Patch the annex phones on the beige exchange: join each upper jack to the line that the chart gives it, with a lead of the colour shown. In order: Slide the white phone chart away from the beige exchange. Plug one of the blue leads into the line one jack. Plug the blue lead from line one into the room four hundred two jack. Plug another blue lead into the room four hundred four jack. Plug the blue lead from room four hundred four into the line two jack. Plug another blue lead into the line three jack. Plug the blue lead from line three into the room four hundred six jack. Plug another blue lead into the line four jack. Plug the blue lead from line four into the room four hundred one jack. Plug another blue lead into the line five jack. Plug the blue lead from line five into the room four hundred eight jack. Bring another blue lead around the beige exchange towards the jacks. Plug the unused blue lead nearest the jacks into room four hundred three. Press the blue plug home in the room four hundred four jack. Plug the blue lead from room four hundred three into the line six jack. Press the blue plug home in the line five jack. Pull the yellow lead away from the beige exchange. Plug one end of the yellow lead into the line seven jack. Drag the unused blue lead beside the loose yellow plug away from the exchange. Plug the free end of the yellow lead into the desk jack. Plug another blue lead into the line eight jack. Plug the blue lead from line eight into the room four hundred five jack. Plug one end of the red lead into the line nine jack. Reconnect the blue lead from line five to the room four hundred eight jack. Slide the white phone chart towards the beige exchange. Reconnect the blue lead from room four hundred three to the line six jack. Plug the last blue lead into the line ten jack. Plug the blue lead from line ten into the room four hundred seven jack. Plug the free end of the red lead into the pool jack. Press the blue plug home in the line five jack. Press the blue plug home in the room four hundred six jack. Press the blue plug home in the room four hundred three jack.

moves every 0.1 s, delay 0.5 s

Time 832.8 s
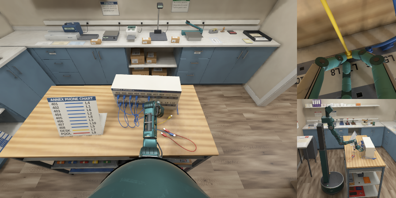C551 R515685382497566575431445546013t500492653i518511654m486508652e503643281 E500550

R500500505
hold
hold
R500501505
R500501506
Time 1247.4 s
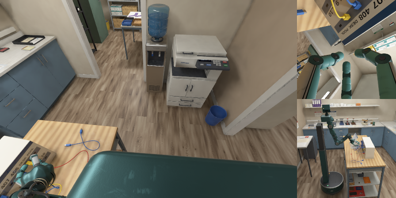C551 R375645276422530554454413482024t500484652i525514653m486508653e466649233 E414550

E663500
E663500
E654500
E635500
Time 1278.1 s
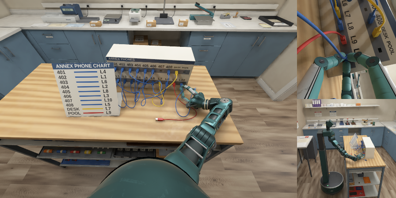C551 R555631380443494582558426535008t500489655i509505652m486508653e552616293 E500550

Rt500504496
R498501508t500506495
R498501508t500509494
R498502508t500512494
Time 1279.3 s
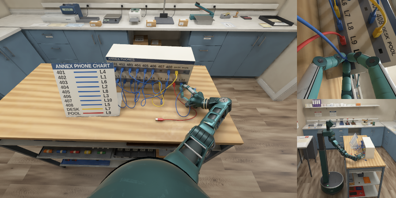C551 R554630381444494582558426534008t500490653i509505651m486508653e551617293 E500550

Rt500514493
hold
R499501505
R500501503
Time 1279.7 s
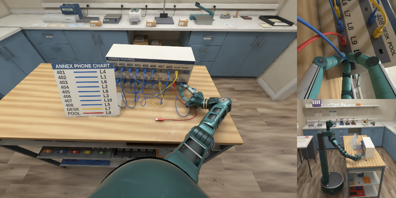C551 R554630381444494582558426534008t500490653i509505651m486508652e551617293 E500550

R500501502
R500501500
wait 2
Rt500491500i504502499m500500501
Rt500488498i509505499m500500502
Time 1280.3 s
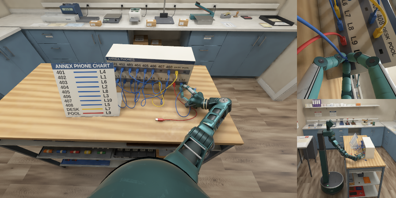C551 R554630380444494583558426534008t500490653i509505652m486508652e551618292 E500550

Rt500489497
Rt500493499i509505498
Rt500501501i511506500m501499499
Rt500504502i507504501m501499498
Rm501499497
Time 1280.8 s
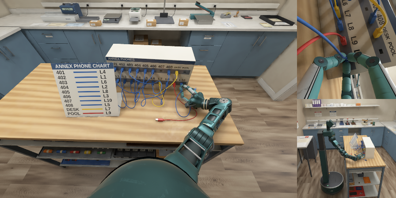C551 R554630380444494583558426534009t500489653i509505651m486508652e550618291 E500550

Ri500500501
hold
Rm499500501
hold
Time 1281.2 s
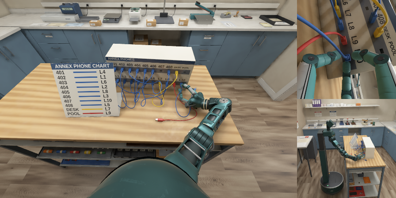C551 R554631380444494583558426534024t500478651i520512649m486508653e550618291 E500550

hold
R505499497m500500501
R511498494500500498500
R516496491500499496500t500501500
R519494490499498496500i500500501
R518491490499498496500t500501500
R515488492499498495500t500501500
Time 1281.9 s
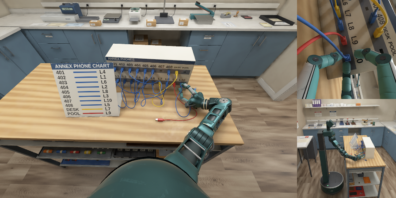C551 R554631380444494583558426534024t500482653i524514651m486508652e550618291 E500550

R509491495
R503496499500499499500
hold
hold
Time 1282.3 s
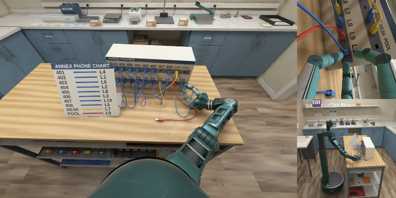C551 R560629377443497582555424535024t500483653i524514651m486508652e554615290 E500550

R500500500
hold
R500499500
R500495500e500496500
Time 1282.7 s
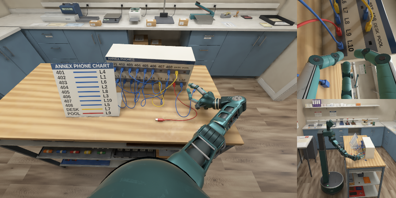C551 R564626374441500581551422537023t500484653i524514652m486508652e557611291 E500550

R500489500e500489500
R500482500e500482500
R500477499e500480500
R500474499e500480500
R500477500e500480500
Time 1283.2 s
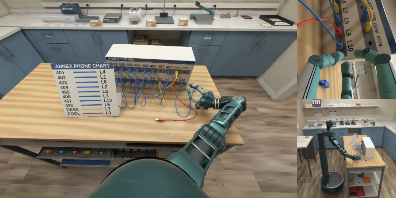C551 R564626375441500581551422537023t500484653i524514652m486508652e558611291 E500550

R499479500e500480500
R499480500e499479500
R499479500e500478500
R500478500e500478500
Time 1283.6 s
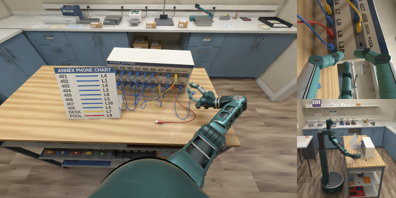C551 R564625374441500581551422537023t500484653i524514652m486508652e558612291 E500550

R500477500e500479500
R500479500e500479500
R500479500e500479500
R500480500e500479500
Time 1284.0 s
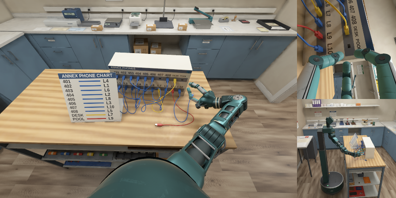C551 R564625374441500581551422537023t500484653i524514652m486508652e557612290 E500550

R500479500e500479500
R500480500e500479500
R500479500e500479500
R500479500e500480500
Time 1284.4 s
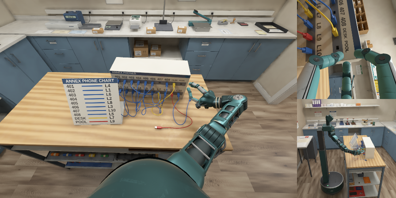C551 R564624374441500581551422537023t500484653i524514652m486508652e558612291 E500550

R500480500e500480500
R500481500e500480500
R500482500e500480500
R499486500e500481500
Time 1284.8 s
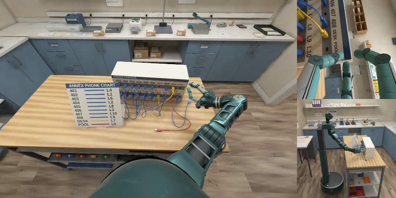C551 R564624374441500581551422537023t500484653i524514652m486508652e558612291 E500550

R499492500
hold
hold
hold
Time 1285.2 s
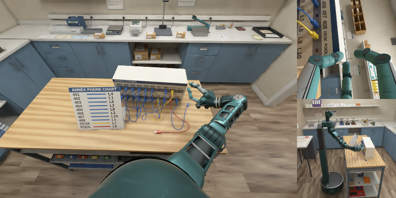C551 R564624374441500581551422537023t500484653i524514652m486508652e558612291 E500550

hold
hold
Rt500506500i502501500
hold
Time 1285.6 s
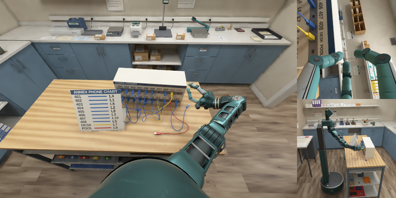C551 R564626374441500581551422537023t500484653i524514652m486508652e558611291 E500550

hold
hold
hold
hold
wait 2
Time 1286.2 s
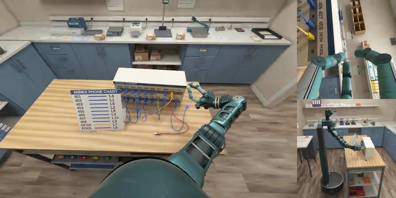C551 R564625375441500581551422537021t500489653i525514652m486508652e558611291 E500550

hold
R501504500497500497500
R502509501494501495500
R504514503491502492500
R505518503489502489500
R507518503488503488500
R508519501487503487500
R509519500488503487500
R510519498489503486500
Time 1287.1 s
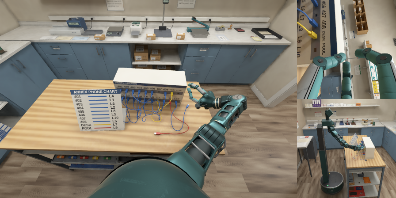C551 R564627375442505581548422540020t500490653i525515652m486508652e557610291 E500550

R511518498490503485500
R511518498490503485500
R511518498490503485500
R511518498490503485500
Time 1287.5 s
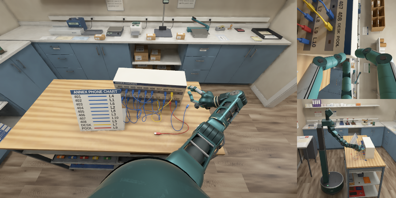C551 R567636376447527580537422551020t500490653i525515652m486508652e556609293 E500550

R511518498491504485500
R511518498492504485500
R509518499492504484500
R509518500492504484500
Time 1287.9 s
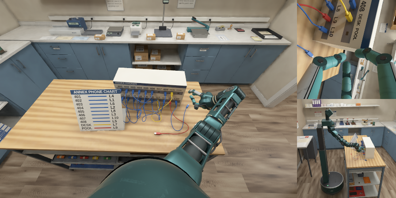C551 R572644375458549577523424561020t500490653i525515652m486508652e554610294 E500550

R508518501493504484500
R509518502494504483500
R507520504494504483500
R506520505495504483500
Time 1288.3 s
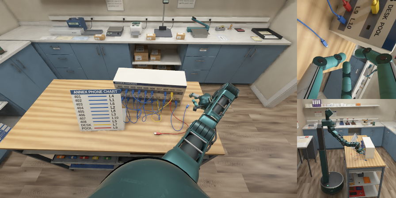C551 R577652374474565571511429569020t500490653i525515652m486508652e551612296 E500550

R504520507496503483500
R501521508497503482500
R498520510498502482500
R495520510499501482500
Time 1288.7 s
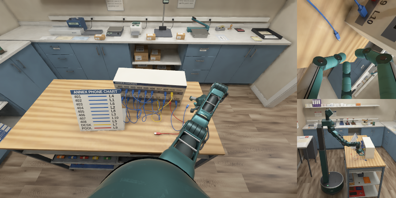C551 R582660374495576565498435576020t500490653i525515652m486508652e545616298 E500550

R492519512501500482500
R489519512502498483500
R490513511502498487500
R493508507502498492500
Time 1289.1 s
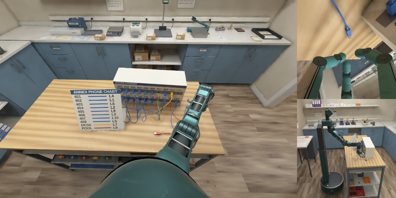C551 R584668377516578561486441580020t500490653i525515652m486508652e538619300 E500550

R496503504
hold
R500500500500500500500
hold
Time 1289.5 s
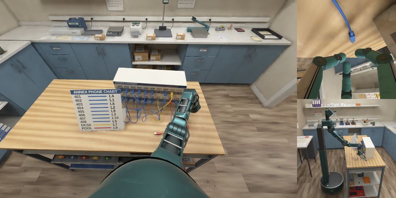C551 R582676381535571561472445579020t500490653i525515652m486508652e529624300 E500550

R500501500
R500505503
R501509505
R501512505
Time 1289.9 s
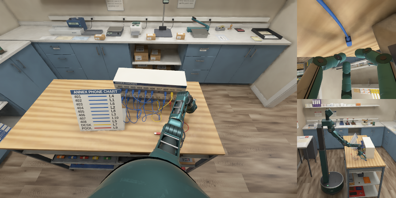C551 R580678383539567563466446577020t500490653i525515652m486508652e526625300 E500550

R501513503e503488507
R500512501
R500509501
R500507500
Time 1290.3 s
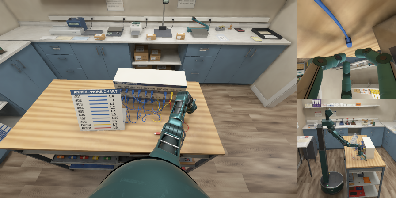C551 R580680384539567563466446577020t500490653i525515652m486508652e527625300 E500550

R501503500
R502501499
R502500498
R502499498
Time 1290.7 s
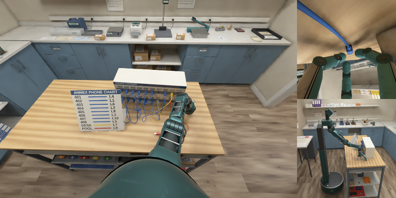C551 R580686385539567563466446577020t500490653i525515652m486508652e528621303 E500550

R502497498
R502497498
R502497498
R503498498
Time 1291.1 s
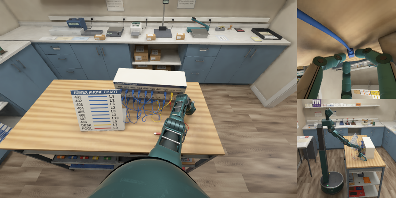C551 R581687385539567563466446577020t500490653i525515652m486508652e528620304 E500550

R503498498
R502499498
R502499498
R502499499
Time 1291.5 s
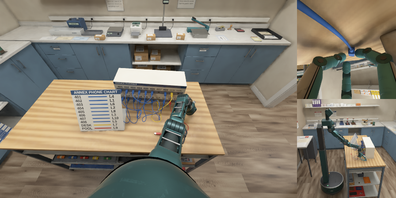C551 R582686384539567563466446577020t500490653i525515652m486508652e528621303 E500550

R502499499
R502499499
R502499499
R501499499
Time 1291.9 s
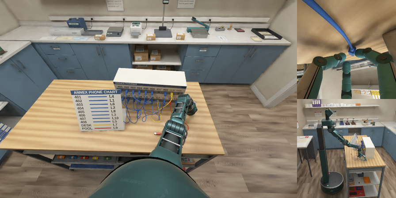C551 R583686384539567563466446577020t500490653i525515652m486508652e529622302 E500550

hold
hold
R500500500
hold
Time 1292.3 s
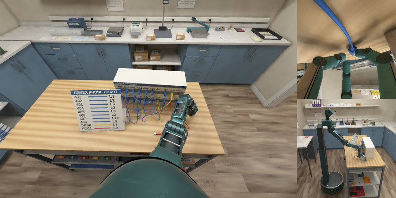C551 R584685383539567563466446577020t500490653i526515652m486508652e529622301 E500550

hold
R501500499i499500501
R502500498
R503500498
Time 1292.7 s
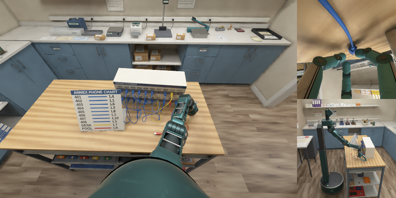C551 R584685383539567563466446577020t500490653i526515652m486508652e529623301 E500550

R503500498
R502499498i499499499
R502500498
R502500498i500500499
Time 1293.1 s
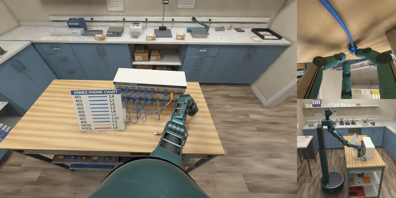C551 R584685383539567563466446577021t500490653i526515653m486508652e529623301 E500550

R503501497i501501500
Ri502501500
R502500498i503502501
R501499499i504502502
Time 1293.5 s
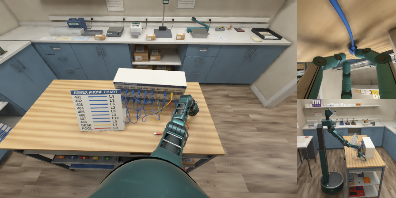C551 R585685382539567563466446577020t500490653i525514653m486508652e529623300 E500550

R500498500i504502502
R498497501
R496495502i501500500
R495494502i498499499
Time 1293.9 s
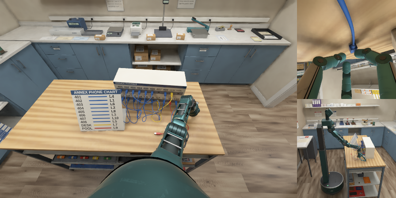C551 R586685381539567563466446577020t500490653i524514652m486508652e530624300 E500550

R494494502
R493496502i498499499
R493498502
hold
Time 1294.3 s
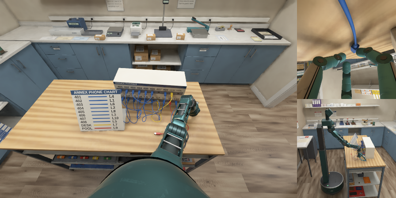C551 R586684381539567563467446577023t500490653i528516654m486508652e530624299 E500550

hold
hold
R501501501500493500500
R501503501500487500500
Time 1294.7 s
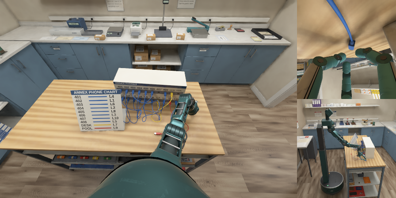C551 R583682382539567563466446577021t500490653i526515653m486508652e528625299 E500550

R501506501500484500500
R500508501500486499500
R500510501500489500500
R499509501500493500500
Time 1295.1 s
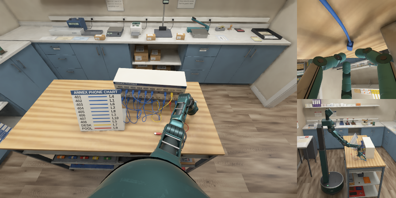C551 R582682382538567564466446577021t500490653i526515652m486508652e528625299 E500550

R499506502
R498503502
R497501503
R497500502
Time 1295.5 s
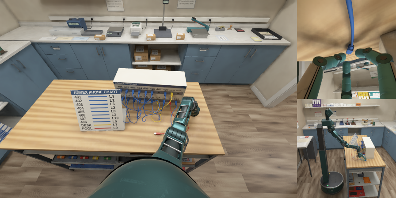C551 R582684383525567570450447569021t500490653i526515652m486508652e530627296 E500550

R497500502
R496500503
R497499503
R498498502
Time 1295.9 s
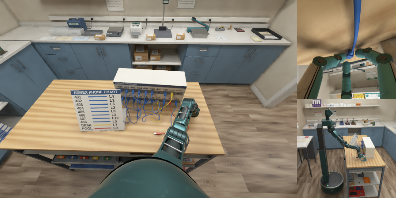C551 R582687383522567571448447566021t500490653i526515652m486508652e530627296 E500550

R498497502
R497497502
R498497502
R498498501
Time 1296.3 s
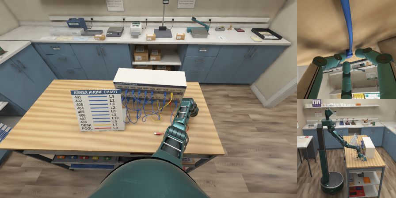C551 R580687385522567571448447566021t500490653i526515652m486508652e530626297 E500550

R498498501
R497499502
R497499502
R498498502
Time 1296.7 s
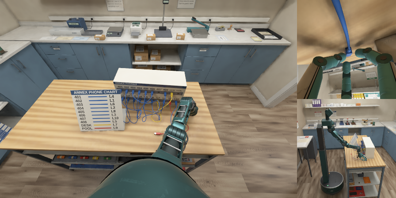C551 R579686385522567571448447566021t500490653i526515652m486508652e529626298 E500550

R498498501
hold
R498498500
R499496499
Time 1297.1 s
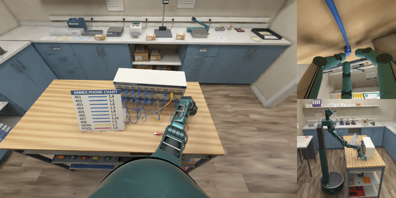C551 R578685386522567571448447566021t500490653i526515652m486508652e529626298 E500550

R499493497
R499492495
R499495496
hold
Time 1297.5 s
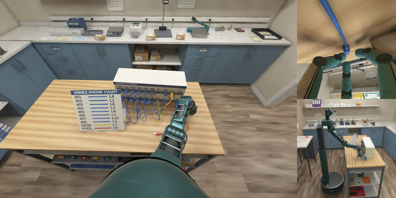C551 R578685386522567571448447566021t500490653i526515652m486508652e529626298 E500550

hold
hold
hold
R502502499501504499500
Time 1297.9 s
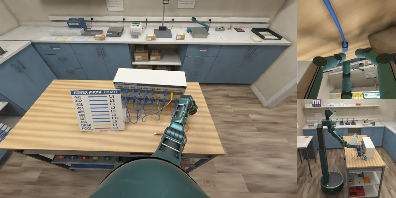C551 R577682385522567571448447566021t500490653i526515652m486508652e528628296 E500550

R503504497502509499500
R502507497503511499500
R501508498502509499500
R500509500
R500508500500502500500
R500506501
